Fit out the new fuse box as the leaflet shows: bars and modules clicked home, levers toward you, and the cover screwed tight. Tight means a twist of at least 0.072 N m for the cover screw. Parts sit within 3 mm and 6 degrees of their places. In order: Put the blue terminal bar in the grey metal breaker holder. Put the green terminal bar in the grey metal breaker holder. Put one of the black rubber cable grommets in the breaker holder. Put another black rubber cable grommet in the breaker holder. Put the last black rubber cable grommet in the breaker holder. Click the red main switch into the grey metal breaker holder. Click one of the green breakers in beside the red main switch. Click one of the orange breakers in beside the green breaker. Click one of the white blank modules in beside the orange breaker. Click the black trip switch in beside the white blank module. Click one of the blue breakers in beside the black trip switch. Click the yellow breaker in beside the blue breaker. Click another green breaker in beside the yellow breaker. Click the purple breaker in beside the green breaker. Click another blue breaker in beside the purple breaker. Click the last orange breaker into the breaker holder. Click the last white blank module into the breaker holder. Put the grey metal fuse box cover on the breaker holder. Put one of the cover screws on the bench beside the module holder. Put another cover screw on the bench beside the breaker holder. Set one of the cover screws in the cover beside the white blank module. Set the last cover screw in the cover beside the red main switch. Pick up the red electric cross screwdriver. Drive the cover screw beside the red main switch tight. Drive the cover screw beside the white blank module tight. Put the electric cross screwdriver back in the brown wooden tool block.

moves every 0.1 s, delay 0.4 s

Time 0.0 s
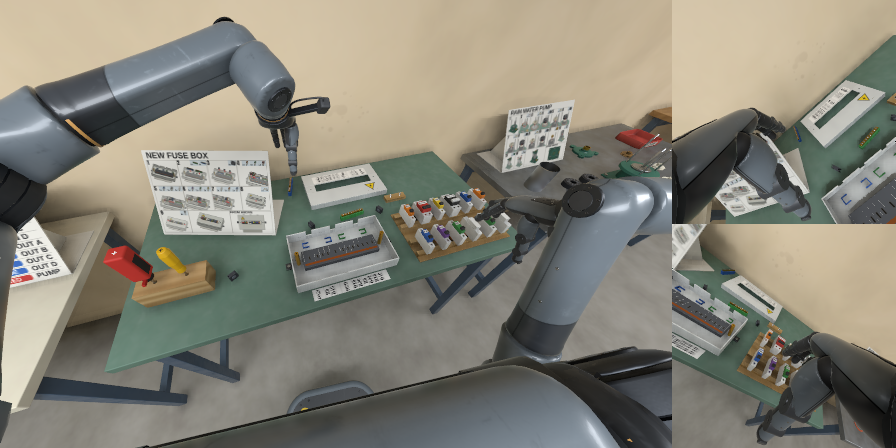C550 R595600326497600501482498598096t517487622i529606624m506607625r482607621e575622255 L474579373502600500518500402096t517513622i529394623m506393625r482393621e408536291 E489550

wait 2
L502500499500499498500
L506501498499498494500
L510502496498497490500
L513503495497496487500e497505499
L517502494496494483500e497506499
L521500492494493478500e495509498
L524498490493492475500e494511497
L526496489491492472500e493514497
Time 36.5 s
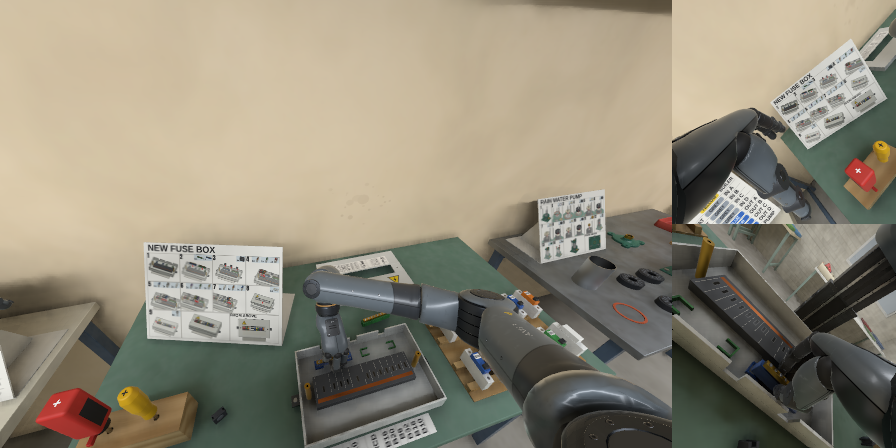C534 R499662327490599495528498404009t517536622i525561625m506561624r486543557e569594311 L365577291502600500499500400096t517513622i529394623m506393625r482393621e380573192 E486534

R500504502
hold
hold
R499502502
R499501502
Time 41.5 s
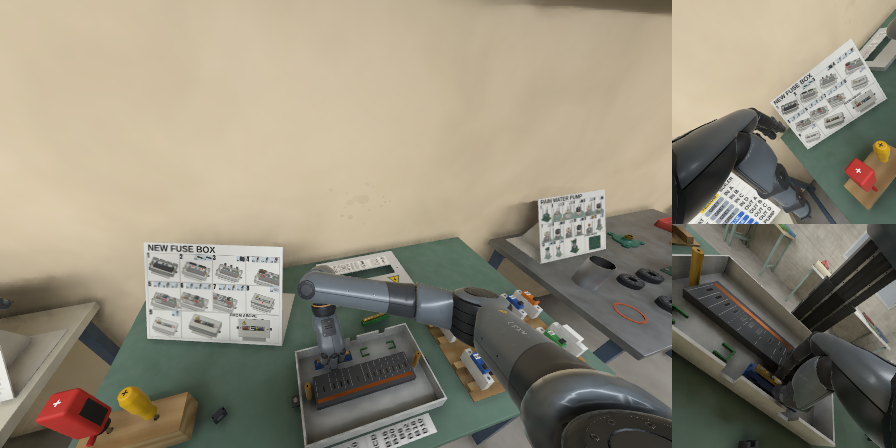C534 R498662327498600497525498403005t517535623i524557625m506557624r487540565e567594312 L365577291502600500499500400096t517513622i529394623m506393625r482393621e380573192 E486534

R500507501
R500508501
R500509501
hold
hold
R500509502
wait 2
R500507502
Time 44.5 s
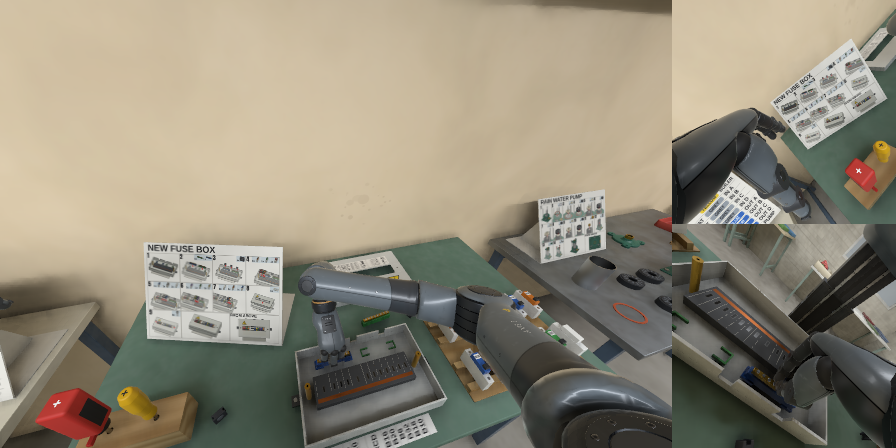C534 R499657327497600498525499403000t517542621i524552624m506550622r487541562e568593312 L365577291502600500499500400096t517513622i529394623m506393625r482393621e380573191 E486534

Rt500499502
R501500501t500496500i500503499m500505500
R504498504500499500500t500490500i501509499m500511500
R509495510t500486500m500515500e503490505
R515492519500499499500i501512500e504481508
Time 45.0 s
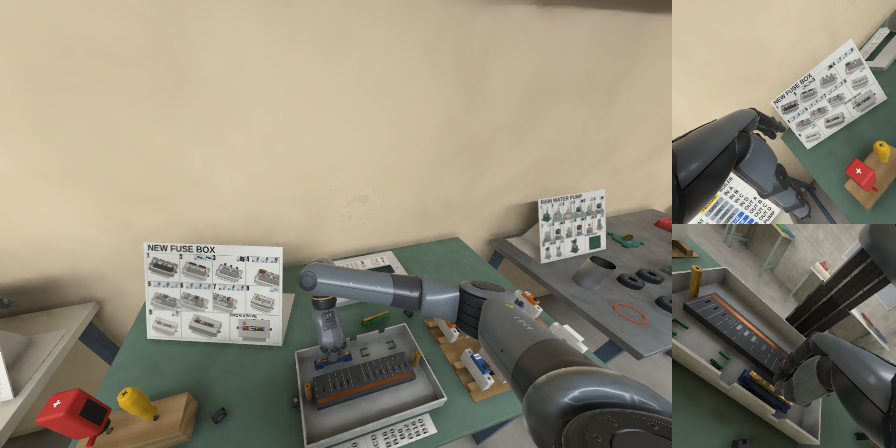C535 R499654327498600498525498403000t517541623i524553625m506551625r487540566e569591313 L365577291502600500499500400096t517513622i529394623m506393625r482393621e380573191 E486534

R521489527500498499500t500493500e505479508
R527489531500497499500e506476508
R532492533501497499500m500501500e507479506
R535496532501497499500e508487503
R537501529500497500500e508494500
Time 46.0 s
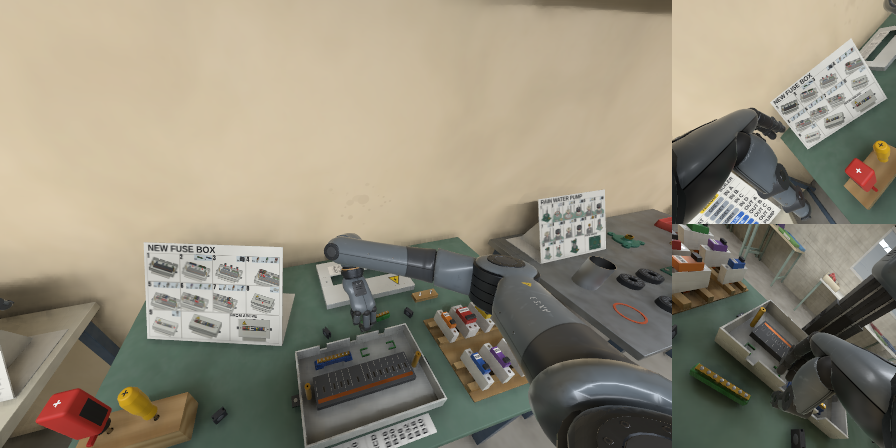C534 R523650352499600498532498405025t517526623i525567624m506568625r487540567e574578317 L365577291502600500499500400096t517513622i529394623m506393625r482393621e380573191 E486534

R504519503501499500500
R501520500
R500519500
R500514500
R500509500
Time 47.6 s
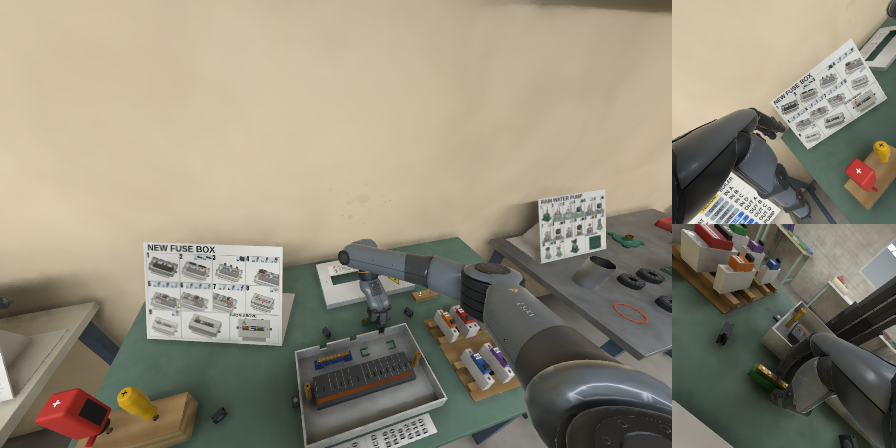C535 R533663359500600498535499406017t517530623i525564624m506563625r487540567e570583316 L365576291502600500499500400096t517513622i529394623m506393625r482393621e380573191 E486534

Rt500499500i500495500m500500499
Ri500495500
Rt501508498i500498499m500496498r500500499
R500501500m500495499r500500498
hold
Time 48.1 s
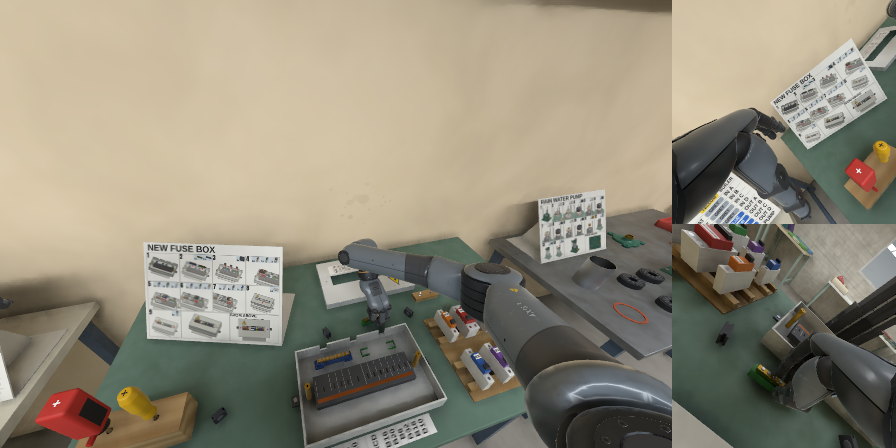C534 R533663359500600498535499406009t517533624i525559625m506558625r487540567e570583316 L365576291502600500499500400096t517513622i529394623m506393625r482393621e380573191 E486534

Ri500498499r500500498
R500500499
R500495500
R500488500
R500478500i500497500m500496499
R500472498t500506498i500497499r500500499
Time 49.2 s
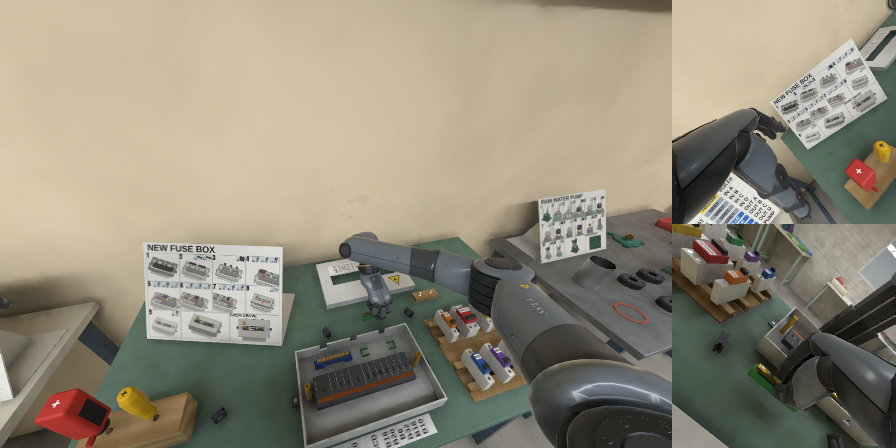C535 R533653359499600499535499406004t517536623i524557624m506555624r487540563e576577316 L365577291502600500499500400096t517513622i529394623m506393625r482393621e380573191 E486534

R498499463500505501500
R498501467500505501500t501514495i499493497m500492496r500500499
R498505473500504500500
R499512484t502516494i499491497m500490495r500501499
R500518493499501500500
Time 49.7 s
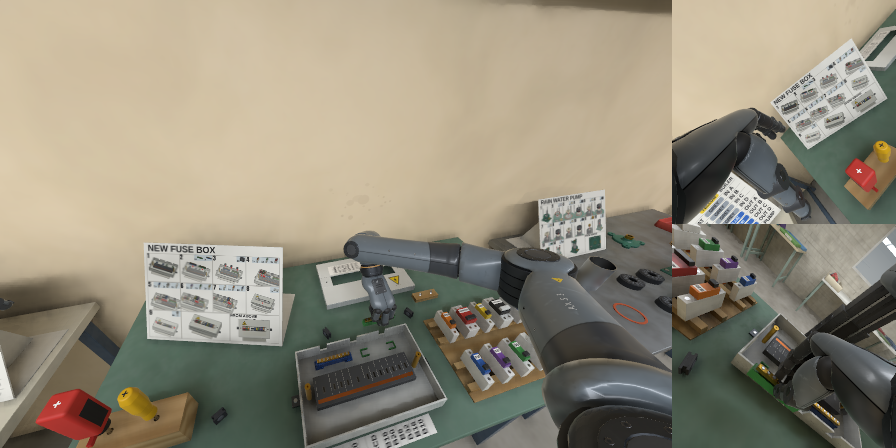C535 R532647345500600500529500404003t517537623i524557624m506555624r487541562e587571313 L365577291502600500499500400096t517513622i529394623m506393625r482393621e380573191 E486534

R500521499t502518494m500489495r500500499
R500520501
R500516500t502520492i499490496m500488494r500500499
R500511499
R500505500t503522491i499489496m500487493r500500499
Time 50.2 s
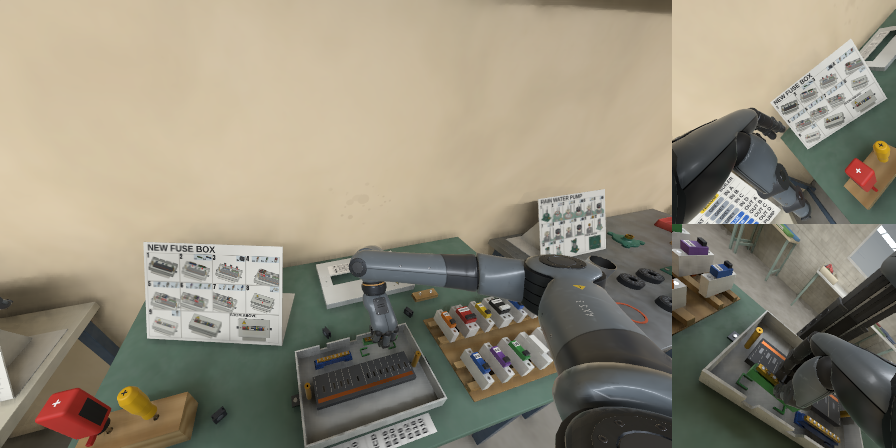C534 R532653335500600500524500403002t517537623i524556624m506555625r487542561e590574310 L365576291502600500499500400096t517513622i529394623m506393625r482393621e380573191 E486534

hold
R500500500t503523490i499488495m500486492r500500499
hold
Rt503525489i499487494m500485491r500501499
R500500499500498500500
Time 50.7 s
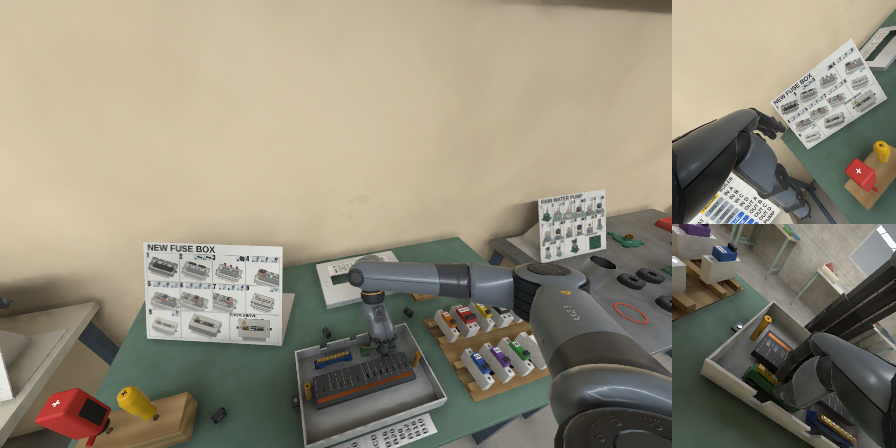C534 R532659336499600500524500403002t517537623i524556625m506555625r487542560e588577311 L365576291502600500499500400096t517513622i529394623m506393625r482393621e380573191 E486534

R500501498500497501500t503527488i499487494r500501499
R500501497500497501500t504528487i499486494m500484490r500500499
R500502497500498500500
R500504498
R500505499500499500500
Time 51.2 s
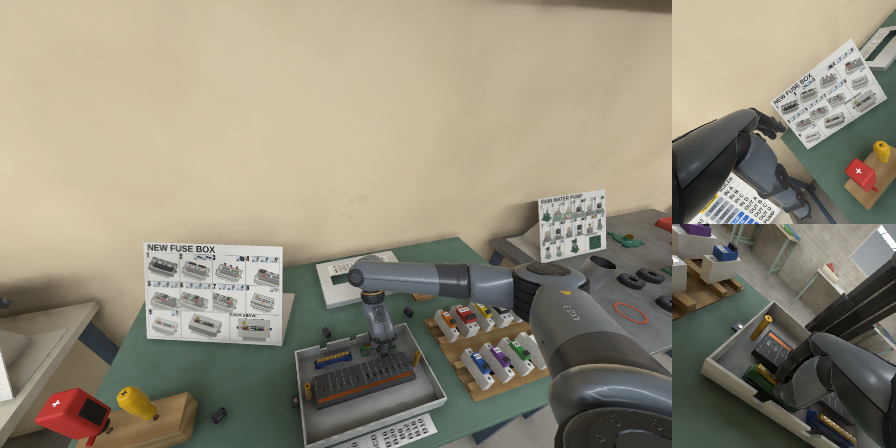C535 R532660335499600500526500403002t516537623i524556624m506555625r487542558e588577310 L365576291502600500499500400096t517513622i529394623m506393625r482393621e380573191 E486534

R500504500t504529486m500483489r500500499
R500503500
hold
hold
hold
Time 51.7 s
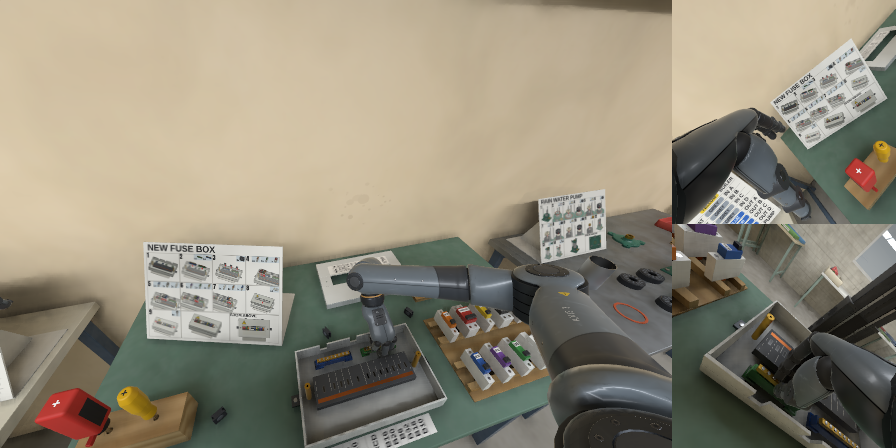C535 R532661335499600500529500404001t516537623i524556624m506555625r487542557e588578310 L365576291502600500499500400096t517513622i529394623m506393625r482393621e380573191 E486534

R500503500
R500503501
R500504502
hold
R500505502
R500507502t505528487m500482489
R500508502
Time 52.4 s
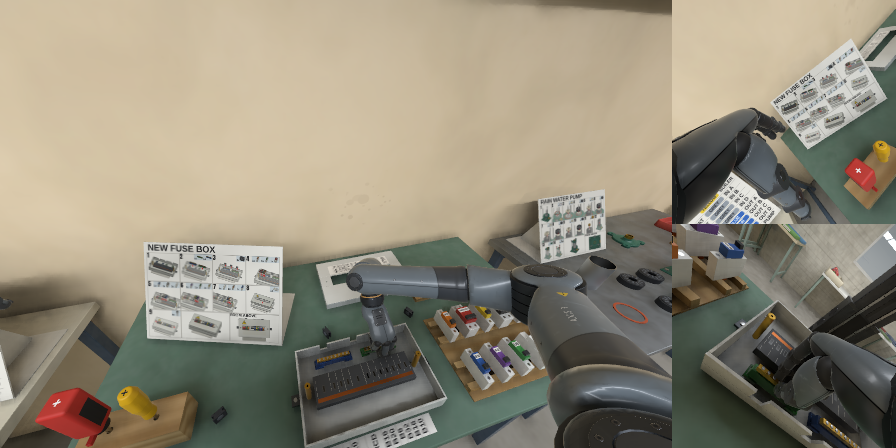C534 R532661335498600500529500404001t516538623i524556624m506555624r486542557e588578311 L365576291502600500499500400096t517513622i529394623m506393625r482393621e380573192 E486534

R500509502
R500510502t505529486i499485494m500484493
R500511502
hold
hold
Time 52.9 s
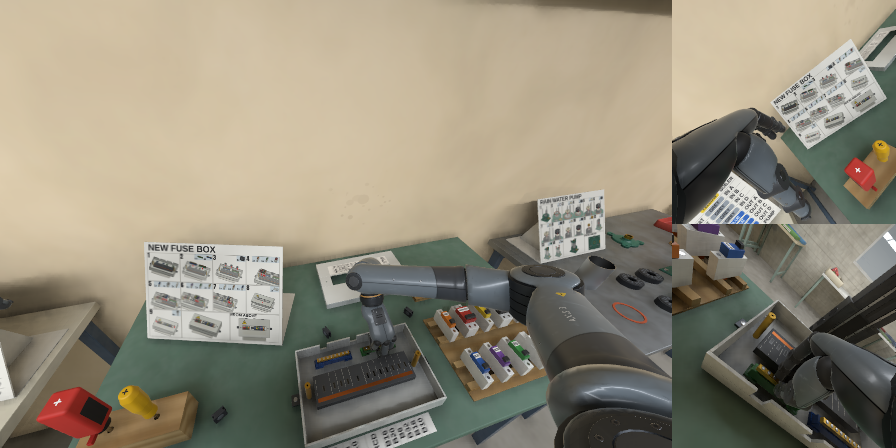C534 R532661336498600499529500404002t516538623i524556624m506556624r486542557e587579312 L365576291502600500499500400096t517513622i529394623m506393625r482393621e380573192 E486534

hold
R500509501
R500508501
R500505502
R500503501
R500502501
R500500501e499496501
hold
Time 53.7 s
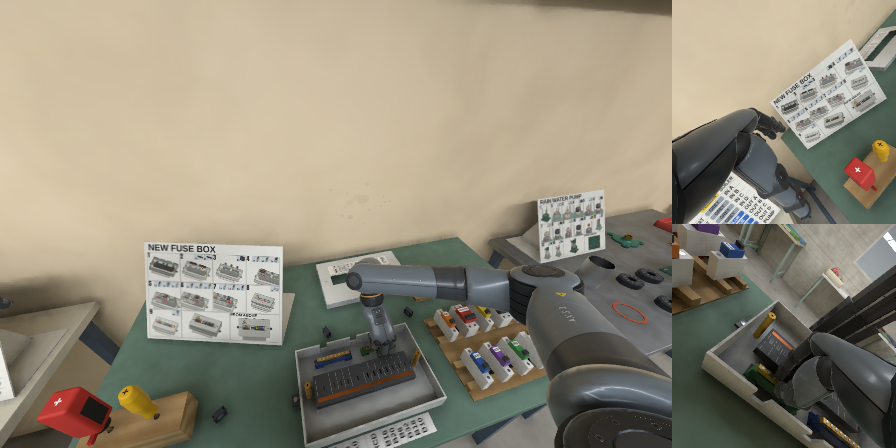C534 R532661336498600499529500404001t516538623i524556624m506556624r486542557e587579311 L365576291502600500499500400096t517513622i529394623m506393625r482393621e380573192 E486534

hold
hold
hold
R500501501500502499500t503522490i499488495m500488493
R500501501499504499500t501508498i500496499m500496498
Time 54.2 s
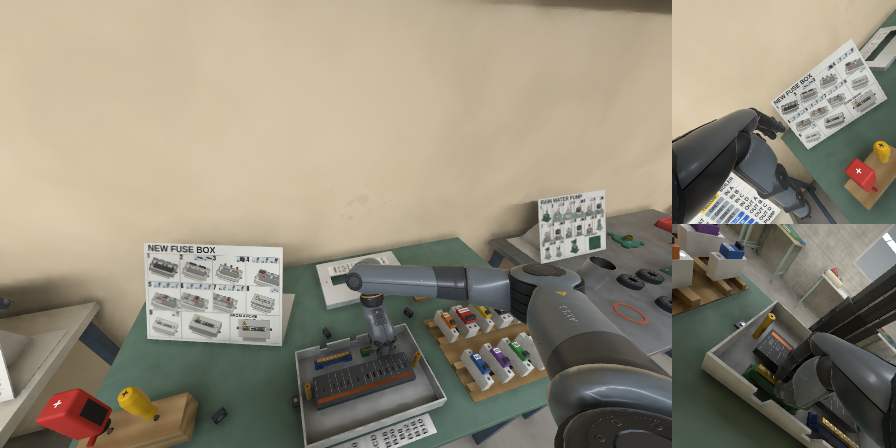C534 R532662335499600499529500404001t516538623i524556625m506555625r486542557e587578311 L365577291502600500499500400096t517513622i529394623m506393625r482393621e380573191 E486534

Rt500499500i500501500m500501500
Rt500499500i500502500m500501500
Rt500499500i500502500m500502500
Rt500498500i500502500m500502500
Rt500496500i500504500m500507500r500499502
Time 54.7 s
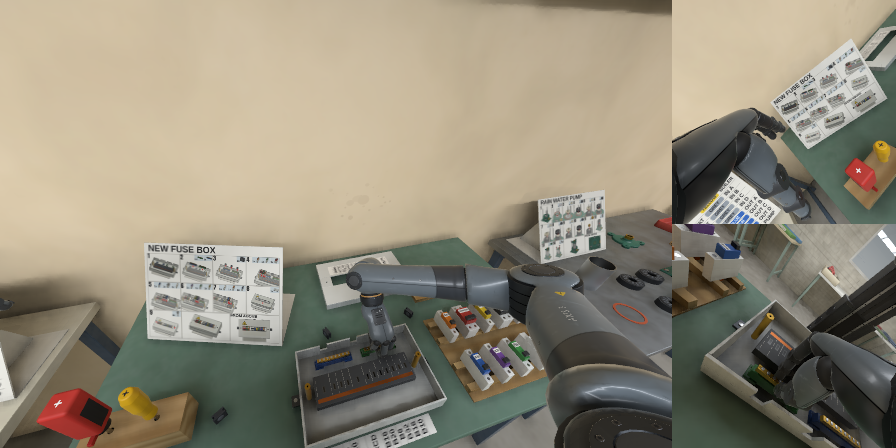C534 R532662335499600498525498403003t516536623i524557625m506556625r486542557e587578311 L365577291502600500499500400096t517513622i529394623m506393625r482393621e381573191 E486534

Rt501495500m500506500r500499505
Rm500504500r500498506
Rt501498500r500499506
Rm500499500r500499505
Rt500498501
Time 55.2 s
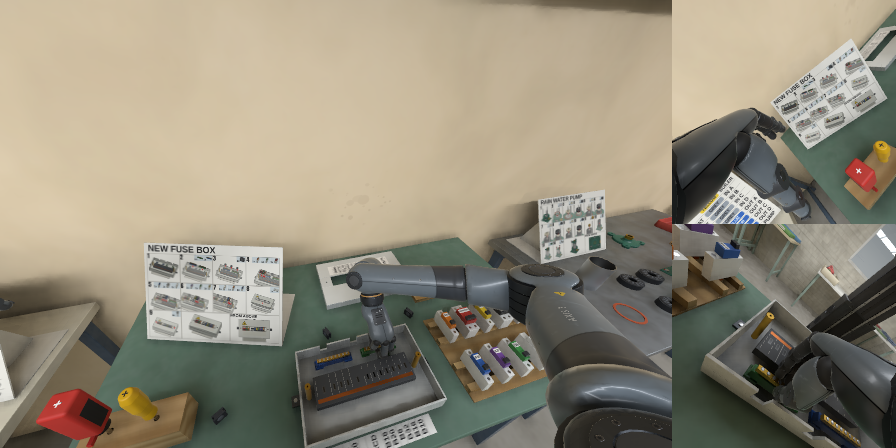C535 R532662335499600498525499403013t516533623i525561625m506562625r487541559e587578311 L365577291502600500499500400096t517513622i529394623m506393625r482393621e381573191 E486534

R500502501r500500502
R500502502
Rt500497501r500500501
hold
hold
Rt500503500i500496500m500496500
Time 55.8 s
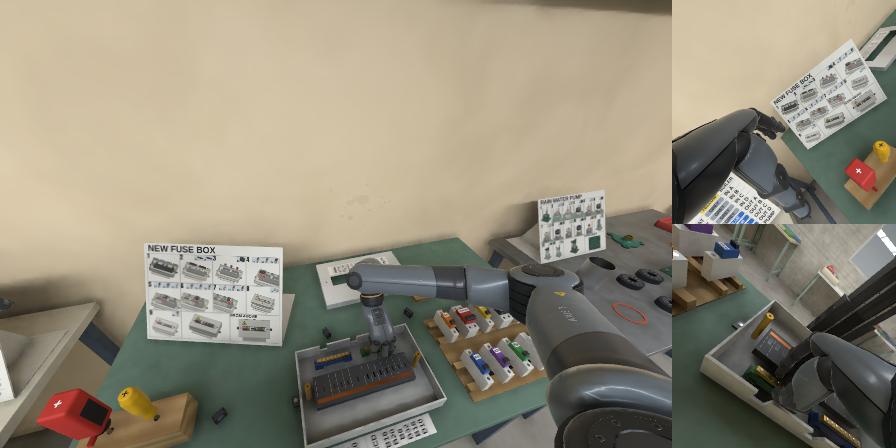C534 R532662335499600499525499403013t517532623i525562625m506563625r487540566e587578311 L365577291502600500499500400096t517513622i529394623m506393625r482393621e381573191 E486534

Rt500505500i500495500m500494500
Rt500505500i499494500
R500501500t500499500m500494500
Rt501507498i500496499m500496498r500500499
Ri500497498r500500498
Rm500498498
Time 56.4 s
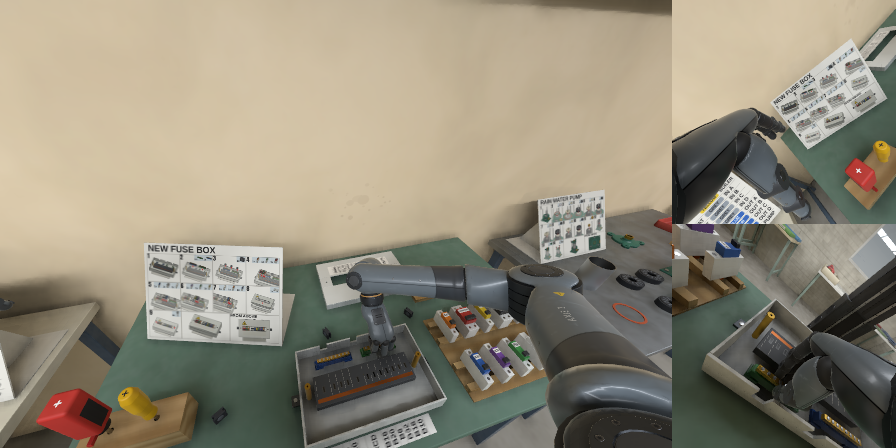C535 R532662336499600499525499403007t516535624i525559625m506559625r487540567e587578311 L365577291502600500499500400096t517513622i529394623m506393625r482393621e381573191 E486534

hold
Rr500501499
hold
hold
R500502500
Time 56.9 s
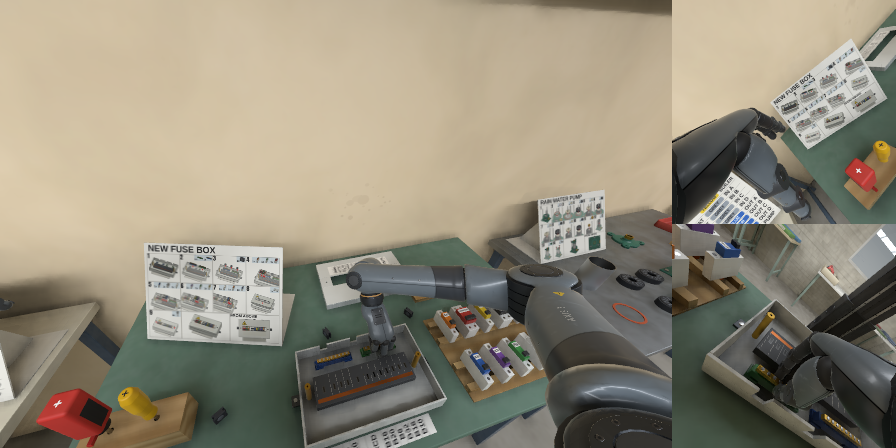C534 R532662336499600498525499403006t517536624i524558624m506558625r487541564e587579311 L365577291502600500499500400096t517513622i529394623m506393625r482393621e381573191 E486534

R500503500
R500504500
R500505500
R500507500
R500508500
R500508500
R500509500
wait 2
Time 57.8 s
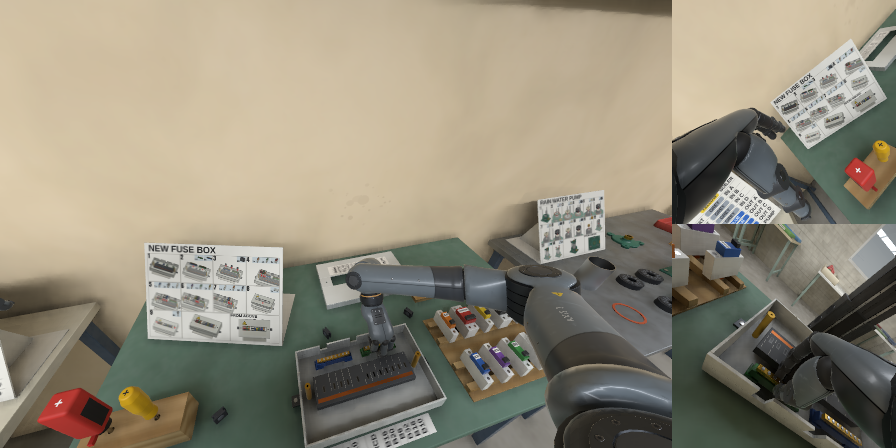C534 R532663336499600499525499403005t517536624i525558624m506558624r487541564e587579312 L365577291502600500499500400096t517513622i529394623m506393625r482393621e381573192 E486534

hold
R500507500
R500505500
R500503500
R500501499
R500500499
R500498500
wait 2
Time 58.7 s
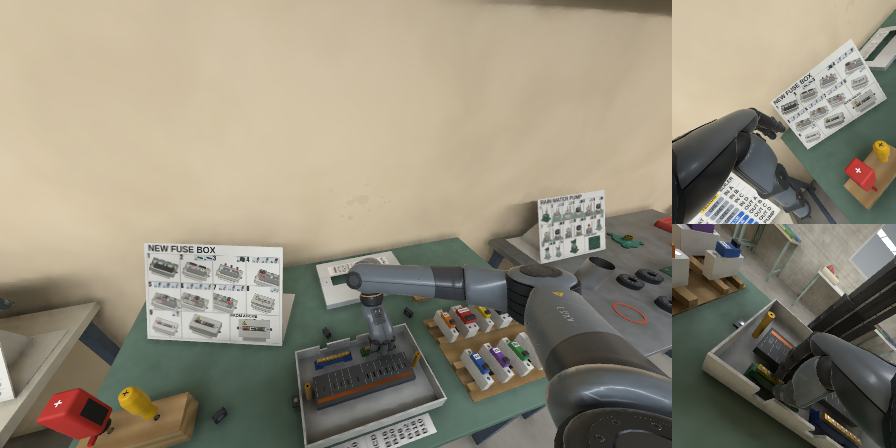C534 R532662336499600499525499403005t517536624i525558624m506558624r487541564e587579311 L365577291502600500499500400096t517513622i529394623m506393625r482393621e381573191 E486534

Rt501507498i500496500m500497499r500500499
hold
Rt501509497i500495499m500495498
Rt501511497i500494498m500494498r500500499
Rt501512496
R500498500t501513496i500494498
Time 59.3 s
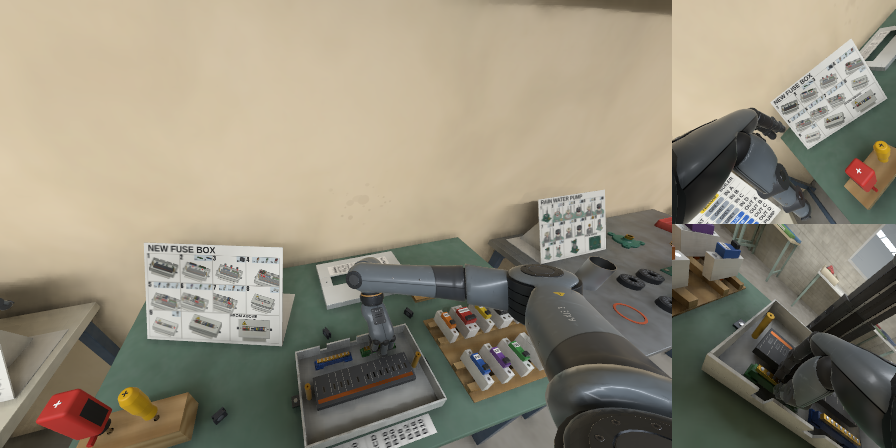C535 R532662336499600498525499403004t517537623i524557625m506557624r487541563e587579311 L365577291502600500499500400096t517513622i529394623m506393625r482393621e381573191 E486534

R500497500t502514495i499493498m500493497r500500499
R500496500t502516494i499493497m500492496
R500495500
Rt502517494i499491497m500491496r500500499
hold
Rt503518493i499490496m500490495
Rt503519493i499489496m500489495
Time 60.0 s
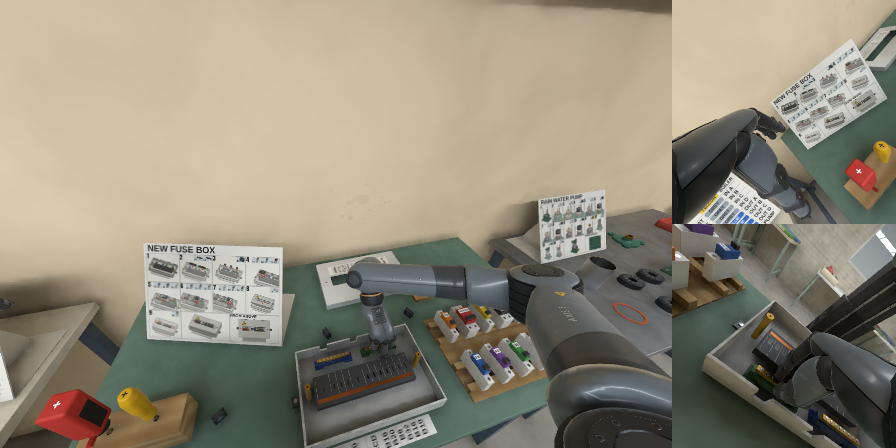C535 R532661335499600498525498403002t516538623i524557625m506557625r487541562e587578311 L365577291502600500499500400096t517513622i529394623m506393625r482393621e380573191 E486534

R501500500t503520492i499489495m500489494r500500499
R501499500t503521492
R500498499t503522491i499488495m500488494
R500497499t503523490r500501499
R500497499t504524490i499487495m500487493
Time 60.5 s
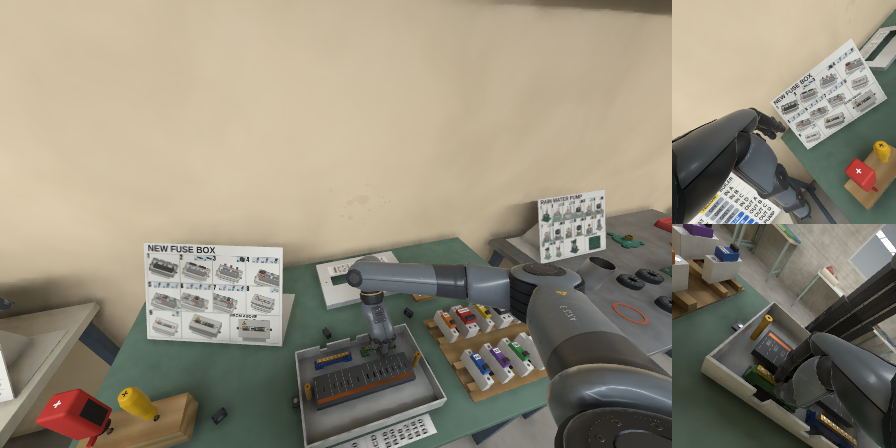C535 R532660336499600498526499403002t516538623i524556625m506556625r487541561e587578311 L365577291502600500499500400096t517513622i529394623m506393625r482393621e381573191 E486534

R500498500
R500499500t504526489i499486494m500486492
hold
Rt504527488i499485494m500485492r500500499
Rt504528487i499484493
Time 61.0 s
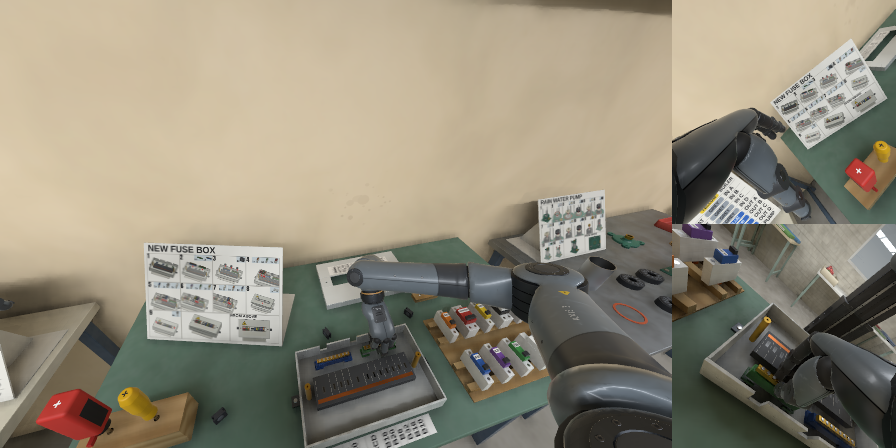C535 R532659335499600498525499403001t516538623i524556625m506556625r487542560e588577311 L365577291502600500499500400096t517513622i529394623m506393625r482393621e381573191 E486534

R500500499500499500500
R500501499500497500500t505530486i499483493m500484491
R500502499500497500500
R500502500500497500500t505531485i499482492m500483490r500500499
R501502500t506532484m500482490
R501503500
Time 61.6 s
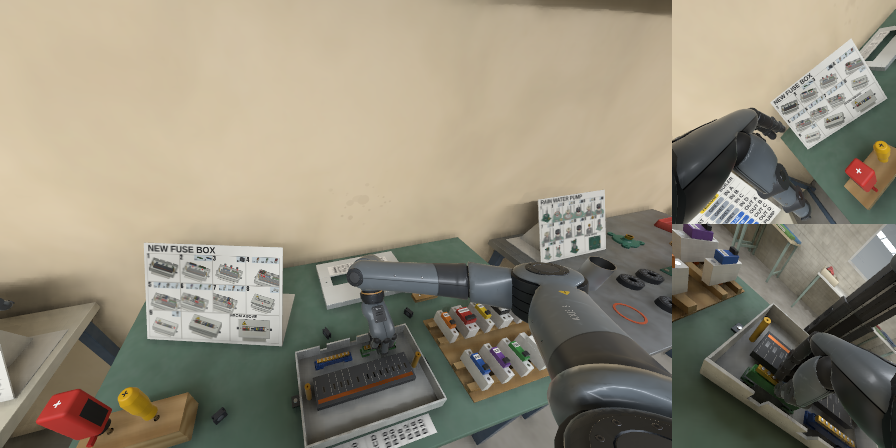C535 R532659335499600498527499404001t516539623i524556625m506556625r487542559e588577311 L365577291502600500499500400096t517513622i529394623m506393625r482393621e381573191 E486534

R500503500t506534483i498481491m500481489r500501499
R500503500
Rt506535481i498480490m500481488
hold
hold
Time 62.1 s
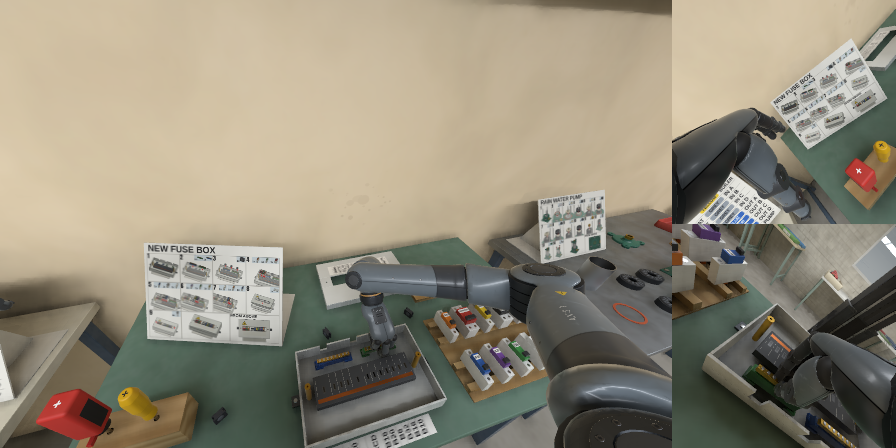C535 R532661335499600498530499405001t516539623i524556625m506556625r487542558e587578311 L365577291502600500499500400096t517513622i529394623m506393625r482393621e381573191 E486534

hold
R500500500
hold
hold
R500501500500501500500t505527487i499484493m500484491
R500501500500503500500t502510497i500494498m500494497
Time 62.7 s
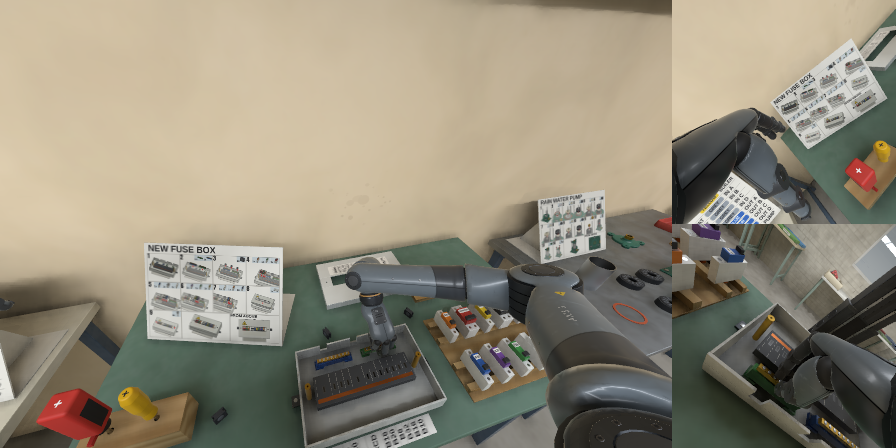C534 R532661335500600498530499405001t516539623i524556625m506556625r486543557e587578311 L365577291502600500499500400096t517513622i529394623m506393625r482393621e381573191 E486534

R501502500500503500500t500499500i500501500m500501500
R501503501500503500500t500499500i500502500
Rt500499500i500502500m500502500
Rt500499500i500502500m500502500
Rt500495500i501505500m500506500r500499501
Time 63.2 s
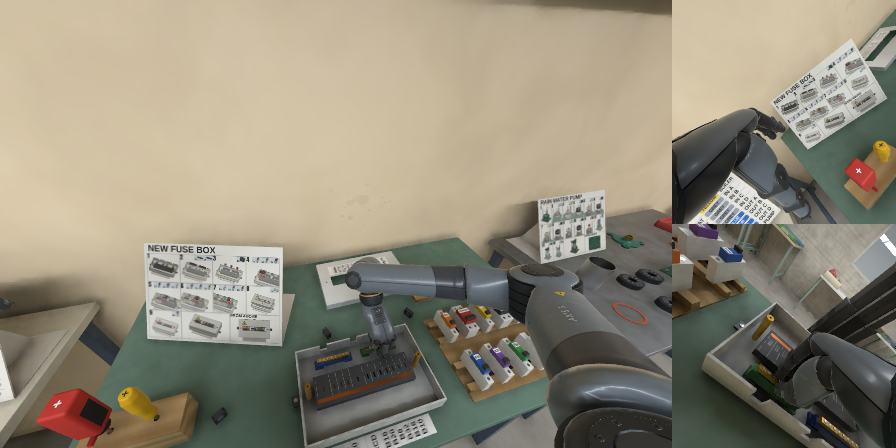C534 R532661335500600498527499404002t516538623i524556625m506556625r486543557e587578311 L365577291502600500499500400096t517513622i529394623m506393625r482393621e381573191 E486534

Rt501494500i501506500r500499505
Ri500504500r500499505
Rt502496500i500501500m500500499r500499505
Rt501502500i500497500m500496499r500499506
R500501500t500504501i500495500m500495500
